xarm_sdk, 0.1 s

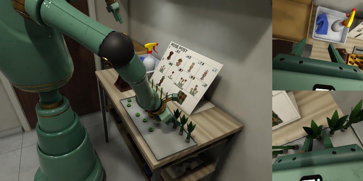R 468 -493 850, 67 -22 -71, -30 -95 1, 30. L 565 261 1162, 38 -4 -93, -12 -99 0, 70. Base. Camera -7 -906 1393, 45 72 -53, 85 -52 1
right.set_servo_cartesian([467.9, -493.3, 850.1, 179.3, -44.7, -16.9])
right.set_gripper_position(229)
left.set_servo_cartesian([565.4, 261.4, 1162.0, -180.0, -22.3, -6.8])
left.set_gripper_position(543)
base.move(0.0, 0.0, 0.0)

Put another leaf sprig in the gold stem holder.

right.set_servo_cartesian([468.5, -493.6, 849.6, 179.3, -44.7, -16.8])
right.set_gripper_position(0)
left.set_servo_cartesian([565.6, 261.4, 1162.0, -180.0, -22.3, -6.8])
base.move(0.2, 0.1, 0.0)
